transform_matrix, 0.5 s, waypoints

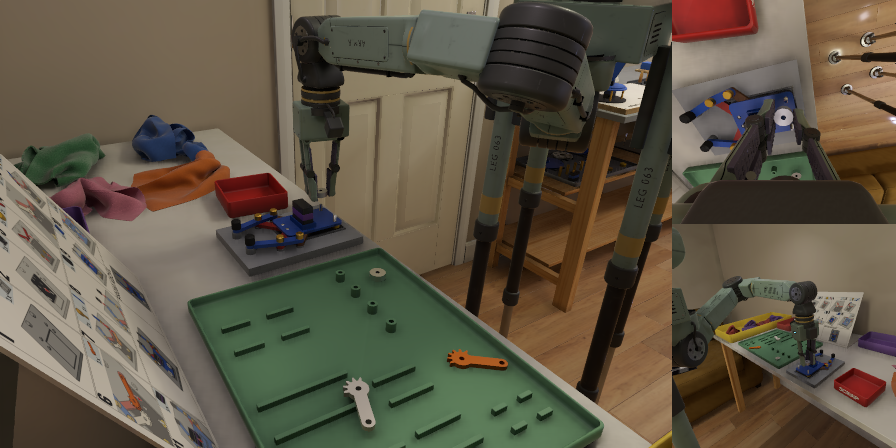R 491 -295 84, 0 0 -100, -85 53 0, 22. Camera 1118 265 436, -68 -57 -45, -64 76 1
matrix: -0.527 -0.850 0.001 0.491 -0.850 0.527 -0.003 -0.295 0.002 -0.002 -1.000 0.084; gripper: 0.022

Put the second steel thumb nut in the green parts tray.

matrix: -0.526 -0.850 -0.001 0.571 -0.850 0.526 -0.002 -0.237 0.002 0.000 -1.000 0.101; gripper: 0.017
